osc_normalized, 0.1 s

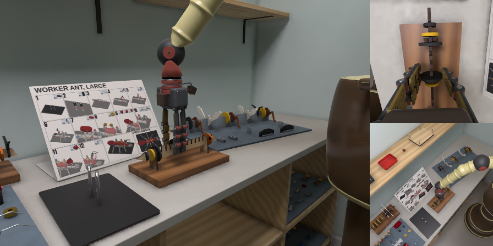R 325 587 85, -1 0 -100, 93 36 -1, 48. Base. Camera -431 849 338, 90 -36 -23, -37 -93 0

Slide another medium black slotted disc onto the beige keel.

[0.000, 0.002, -0.012, 0.000, 0.000, 0.000, 0.34, 0.000, 0.000, 0.000]
